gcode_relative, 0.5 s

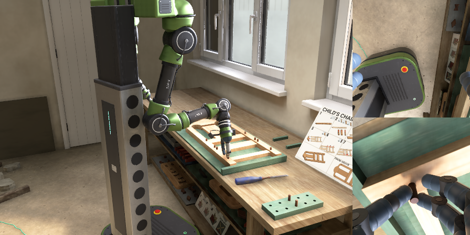R 279 -327 59, 14 3 -99, 56 82 11, 6, tips 0 -8 145, 12 20 147, -12 11 147. L 276 400 114, 0 0 -100, 94 -35 -1, 111, tips 0 65 146, 12 -63 147, -12 -63 147. Base. Camera -853 -1361 774, 59 74 -32, 78 -63 -3

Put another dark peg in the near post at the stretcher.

T1 G91 G1 X0.4 Y-0.7 Z-5.5 A0.0 B0.0 C0.0 S0.0
